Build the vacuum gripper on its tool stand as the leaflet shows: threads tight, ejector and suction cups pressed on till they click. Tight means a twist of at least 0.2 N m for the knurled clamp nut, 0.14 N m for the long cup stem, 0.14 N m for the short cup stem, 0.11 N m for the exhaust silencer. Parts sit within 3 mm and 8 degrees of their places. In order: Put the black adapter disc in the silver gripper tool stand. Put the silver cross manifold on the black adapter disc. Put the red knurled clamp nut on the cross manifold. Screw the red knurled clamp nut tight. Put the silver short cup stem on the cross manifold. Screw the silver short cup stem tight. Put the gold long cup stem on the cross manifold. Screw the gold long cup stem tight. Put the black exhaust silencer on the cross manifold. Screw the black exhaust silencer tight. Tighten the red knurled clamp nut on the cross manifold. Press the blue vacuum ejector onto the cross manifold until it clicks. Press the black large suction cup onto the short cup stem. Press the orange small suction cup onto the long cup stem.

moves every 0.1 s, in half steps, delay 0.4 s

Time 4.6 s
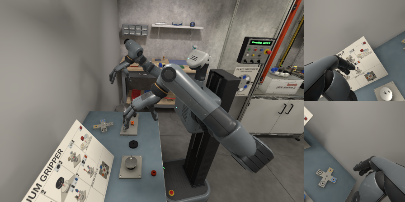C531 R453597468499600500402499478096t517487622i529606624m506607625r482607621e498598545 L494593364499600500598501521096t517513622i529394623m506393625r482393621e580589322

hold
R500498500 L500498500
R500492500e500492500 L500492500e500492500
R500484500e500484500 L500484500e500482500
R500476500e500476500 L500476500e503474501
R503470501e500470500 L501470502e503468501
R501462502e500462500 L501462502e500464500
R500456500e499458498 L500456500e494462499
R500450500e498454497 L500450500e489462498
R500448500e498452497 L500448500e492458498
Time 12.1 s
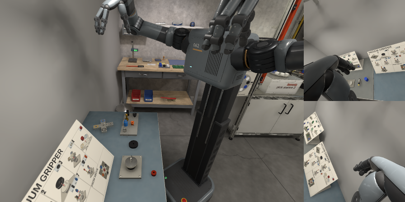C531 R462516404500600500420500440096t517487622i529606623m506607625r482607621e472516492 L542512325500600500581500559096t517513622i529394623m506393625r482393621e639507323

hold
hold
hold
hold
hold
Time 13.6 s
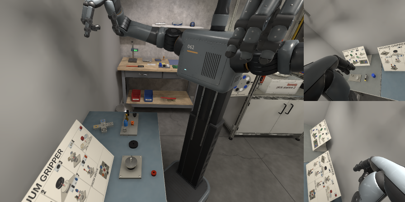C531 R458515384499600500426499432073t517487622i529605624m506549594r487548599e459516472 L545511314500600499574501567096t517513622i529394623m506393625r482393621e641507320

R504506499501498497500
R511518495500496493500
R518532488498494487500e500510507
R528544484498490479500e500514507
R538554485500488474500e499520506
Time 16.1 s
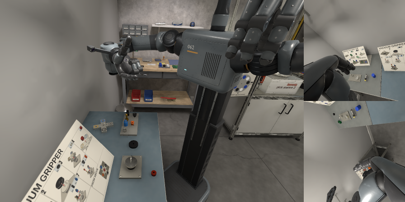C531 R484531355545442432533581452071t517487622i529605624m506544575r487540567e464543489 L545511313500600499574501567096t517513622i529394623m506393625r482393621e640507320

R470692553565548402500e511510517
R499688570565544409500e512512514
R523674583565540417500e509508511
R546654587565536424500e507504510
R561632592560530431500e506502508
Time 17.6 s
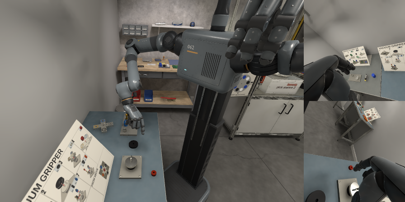C531 R482637400487598487575501434071t517487622i529605624m506544575r487540567e470549499 L545511314500600499574501567096t517513622i529394623m506393625r482393621e640507320

hold
hold
R488522496t500501500i500497501
R476550492t500506502i499490502
R463576488t500512502
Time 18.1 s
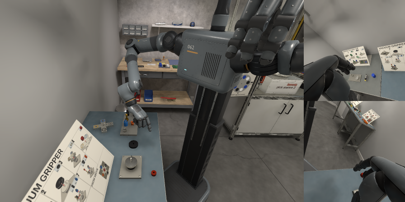C531 R490639407500600500574500432071t517487622i529605624m506544575r487540567e470549499 L545511314500600499574501567096t517513622i529394623m506393625r482393621e640508320

R455594486t500513501
R458592487499500503500t500506500i500496500
R466578489t500502499
R478558493t500501500i500497500
R488540496t500504500
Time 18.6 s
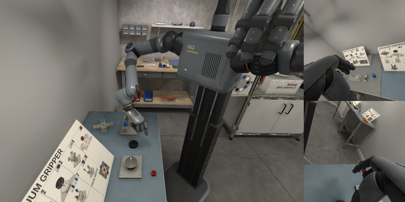C531 R485648406500600500574500432061t517493624i528597625m506544575r487540567e471556495 L545511314500600499574501567096t517513622i529394623m506393625r482393621e640507320

R494520499t500513501i499490501m500500498r500500498
Rt500502500i500501500m500500499r500499500
Rt500497500i500501499m500500501
Rm500500501r500500501
R502500499t499494500i500503500
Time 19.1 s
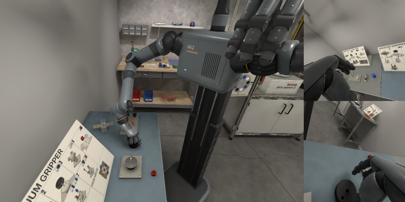C531 R477667403500600500574500432050t517501624i528592625m506544575r487540567e472568487 L545511313500600499574501567096t517513622i529394623m506393625r482393621e640507320

R505500497t500497500i500502500
R506502494500498500500
R504506495
R502508499
R500508500
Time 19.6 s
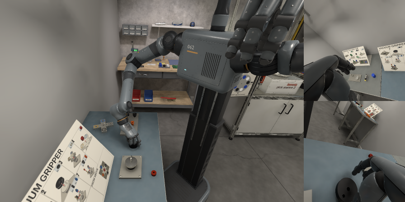C531 R477668403499600500574500432050t517501624i528592625m506544575r487540567e473569487 L545511314500600499574501567096t517513622i529394623m506393625r482393621e640507320

R500508500
R501508502
R501506502
R500506500
R500508500
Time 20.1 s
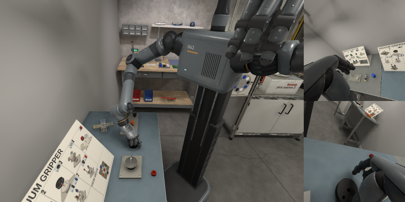C531 R478670402499600500574500433052t517500624i528593625m506544575r487540567e473570486 L545511313500600499574501567096t517513622i529394623m506393625r482393621e640507320

R500508500
R500506500
R500500500
hold
hold
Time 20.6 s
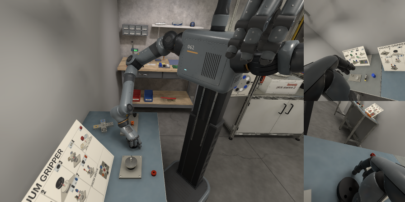C531 R478672402499600500574500433052t517500624i528593625m506544575r487540567e473571485 L545511314500600499574501567096t517513622i529394623m506393625r482393621e640507320

hold
hold
hold
R500498500t500502500i500497500
hold
R499498503t500509501i499491501m500500498r500500498
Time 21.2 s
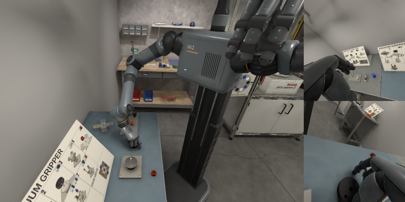C531 R478672402499600500574500433052t517500624i528593625m506544575r487540567e473571485 L545511314500600499574501567096t517513622i529394623m506393625r482393621e640508320

R498500504t500515500i499485500m500500497r500500497
Rt500502500i500496500m500500501r500500501
Rt500499499i500498499m500500502r500500502
Rt500499499i500497499m500500501r500500501
Rt500507500i499490499m500500497r500500498
Rt501515499i499484498r500500497
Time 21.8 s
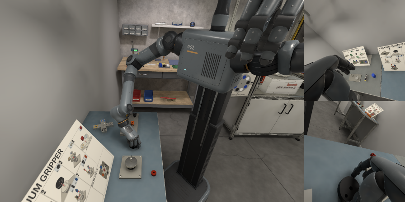C531 R477672403499600500574500433036t517510624i527582625m506544573r487540565e473571485 L545511314500600499574501567096t517513622i529394623m506393625r482393621e640507320

Rt501516499i499485498m500500497r500500497
Rt501517499i499485498m500500497r500500497
Ri499484498m500500497r500500497
Rm500500497r500500497
Rt503516498m500500497r500500497
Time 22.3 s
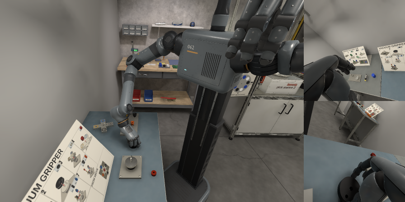C531 R477672403499600500574500433035t516509624i526578625m506544572r487540564e473571485 L545511314500600499574501567096t517513622i529394623m506393625r482393621e640507320

R500498500500502500500
R500484493500506500500m500500497r500501497
R500464478500510500500
R501448451500522500500
R503438428498532501500m500501498r500501499
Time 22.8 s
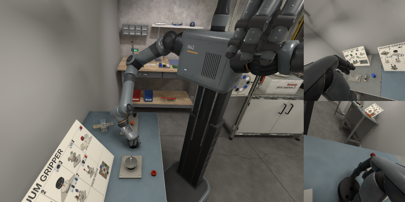C531 R477672403499600500574500433035t515510624i526578625m506544567r487540560e473571485 L545511314500600499574501567096t517513622i529394623m506393625r482393621e640507320

R503432417498540501500
R504430411498542501500
R503434410497542499500
R503446414497542499500
R504468426500538500500t504516499r500501499
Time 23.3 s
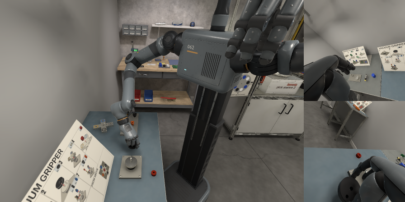C531 R478660391499600499560500420035t516510623i526578625m506545564r487542557e472568485 L545511314500600499574501567096t517513622i529394623m506393625r482393621e640508320

R504490440500530500500
R502510463498518501500
R500520486498508501500
R501516497
R501506502
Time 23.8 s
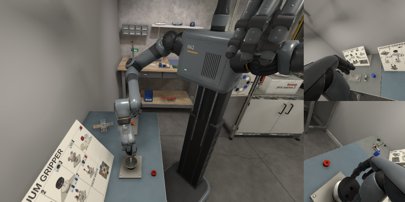C531 R479646369499600499527500404035t516510623i526578625m506545564r486543556e473574479 L545511314500600499574501567096t517513622i529394623m506393625r482393621e640508320

hold
hold
hold
R497502499499498498500
R494504502
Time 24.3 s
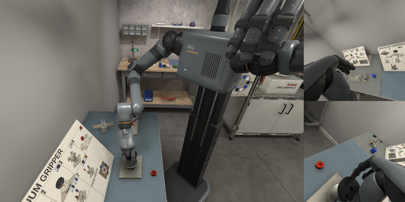C531 R479649365498600498521499402035t517510623i526578625m506545564r486543556e476579475 L545511314500600499574501567096t517513622i529394623m506393625r482393621e640507320

R496506501499498498500
R498508501
R500510500
R500512500
R502512499
R503512501
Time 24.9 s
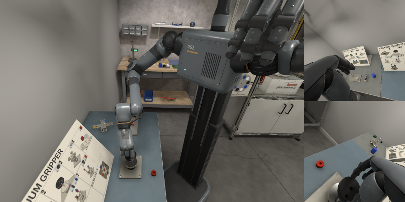C531 R478650366499600498522498403035t517510623i526578625m506545564r486543556e476579475 L545511313500600499574501567096t517513622i529394623m506393625r482393621e640507320

R501514502
R500512500
R500512500
R500510500
R501510502
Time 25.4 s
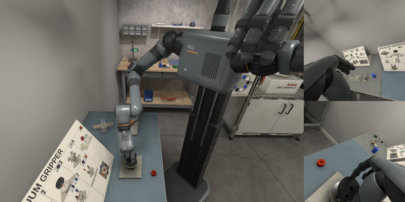C531 R478653365500600498523498403035t517510623i526578625m506545564r486543556e477580474 L545511314500600499574501567096t517513622i529394623m506393625r482393621e640507320

R499510503
R498512501
R500512500
R500510500
R500510500
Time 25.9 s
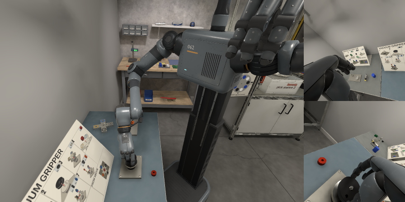C531 R478656365500600498523498403035t517510623i526578625m506545564r486543556e477581474 L545511314500600499574501567096t517513622i529394623m506393625r482393621e640507320

R500510500
R500510500
R500510500
R501510502
R499508503
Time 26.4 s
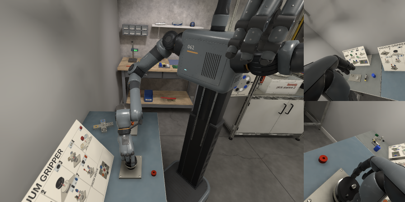C531 R478659365500600498523498403035t517510623i526578625m506545564r486543556e478582473 L545511314500600499574501567096t517513622i529394623m506393625r482393621e640507320

hold
R499508503502500499500
hold
hold
R500500500
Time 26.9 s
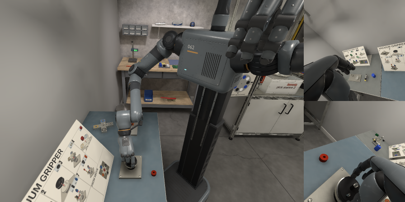C531 R478661365500600497522498403035t517510623i526578625m506545564r486543556e478582472 L545511314500600499574501567096t517513622i529394623m506393625r482393621e640507320

hold
hold
hold
hold
hold
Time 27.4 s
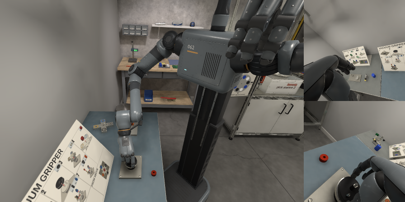C531 R478661365500600498522498403035t517510623i526578625m506545564r486543556e478582472 L545511314500600499574501567096t517513622i529394623m506393625r482393621e640507320

Rt501512500i499488498
R499502503t500504500i499496500
Rt500499500i500501500
Ri500501500
Rt500498500i500502500
R500500500t500498500i500502500
Rt501494500i501507500m500500502r500499502
Rt500494500i501509500m500499505r500499505
Rt500496500i501507500m500498507r500499505
Rt500499500m500499507r500499505
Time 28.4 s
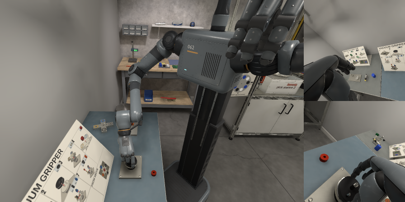C531 R478661366500600498522498403039t517508624i527581625m506545564r486543556e478582472 L545511314500600499574501567096t517513622i529394623m506393625r482393621e640508320

Rm500500506r500499505
Rr500499505
R498496501
R498474504m500500501
R491452511500504500500
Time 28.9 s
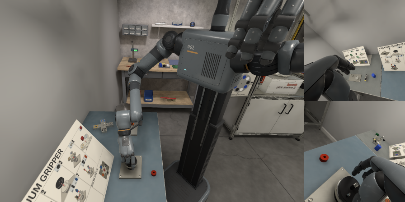C531 R478661365500600498522498403048t517502624i527590625m506543571r487541562e478582472 L545511314500600499574501567096t517513622i529394623m506393625r482393621e640508320

R470446539500512500500
R448454570500520500500
R432474590500526500500
R426496599502528499500
R424510603502528499500
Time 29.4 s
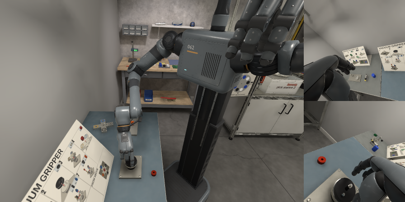C531 R476654367500600498520498402048t517502624i527590625m506544574r487541566e477580475 L545511313500600500574501567096t517513622i529394623m506393625r482393621e640507320

R423514601502530499500
R425514600502530499500
R425514600500528500500
R424514603500528500500
R426514602502530499500
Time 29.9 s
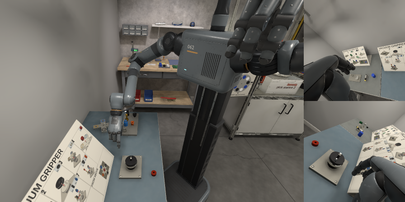C531 R458650393500600499496499400048t517502624i527590625m506544574r487541566e478570495 L545511314500600499574501567096t517513622i529394623m506393625r482393621e640507320

R425514600503530501500
R425516600501528502500
R427522596500528500500
R435528586502526499500
R450540566503520501500
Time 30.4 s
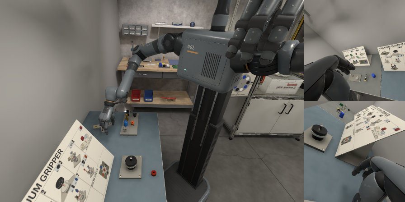C531 R437654420500600499469499405048t517502624i527590625m506544574r487541566e481559508 L545511314500600500574501567096t517513622i529394623m506393625r482393621e640507320

R466546546501512502500
R483542521501506502500
R494530506
R500516500
hold
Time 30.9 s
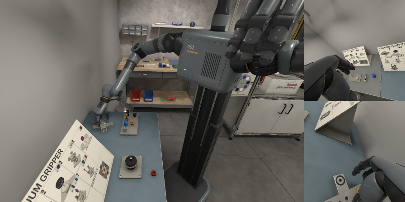C531 R421661442500600499449500414048t517502624i527590625m506544574r487541566e482556510 L545511314500600499574501567096t517513622i529394623m506393625r482393621e640507320

hold
hold
R499510498t500502500i500499500
R497518499t500503500i500498500
R499520498t500510500i499492500m500500498r500500498
R499516498t500504500i500497500m500500501r500500501
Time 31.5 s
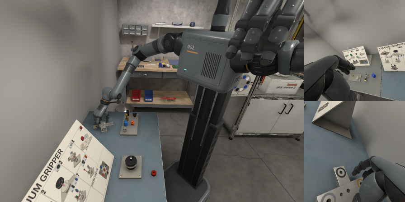C531 R419667443499600500447500415048t517502624i527590625m506544574r487541566e481560508 L545511313500600499574501567096t517513622i529394623m506393625r482393621e640507320

R500508500t500504500i500497500m500500501
Rt500497500i500496500
Ri500497500
Ri500496500
R500502500i499496500
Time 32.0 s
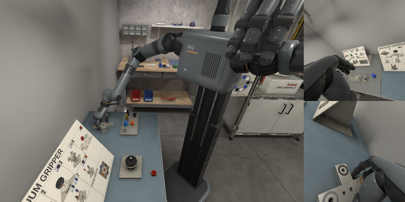C531 R419671443499600500447500415039t517508624i527584625m506544574r487541565e481562505 L545511314500600499574501567096t517513622i529394623m506393625r482393621e640507320

Ri499495500
R500500500i499495500
Ri499494500
Ri499497500
Rt500507500i499492498m500500499r500500499
